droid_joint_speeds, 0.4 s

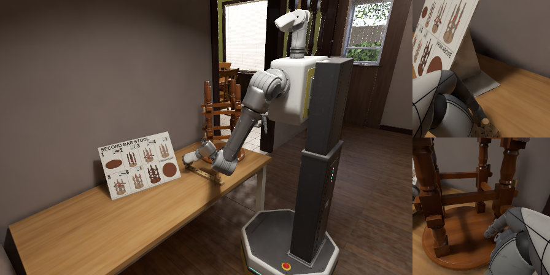R joints 14 83 -72 123 -28 -13 126, 390 -260 791, -9 50 -86, 99 17 0, 74, tips 9 -10 133, 16 112 134, 6 47 81, -11 43 73. L joints 15 23 -49 80 -25 -58 134, 638 189 642, 47 -32 -82, -58 -81 -1, 1, tips 16 -38 133, 17 -61 135, 7 -49 68, -12 -47 60. Torso joints 726. Base. Camera -406 1129 1411, 63 -68 -39, -75 -67 -4

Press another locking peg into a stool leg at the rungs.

[0.00, 0.00, 0.00, 0.00, 0.00, 0.00, 0.00, 0.48, 0.006, 0.037, 0.002, -0.001, -0.040, 0.005, 0.000, 0.000, 0.000, 0.000, 0.000, 0.000, 0.00, 0.02, 0.02, 0.09, 0.06, -0.07, -0.08, 1.00, 0.000, 0.000, 0.000, 0.000, 0.000, 0.000, 0.000, 0.000, 0.000, 0.000, 0.000, 0.000, 0.000, 0.000, 0.000, 0.000]
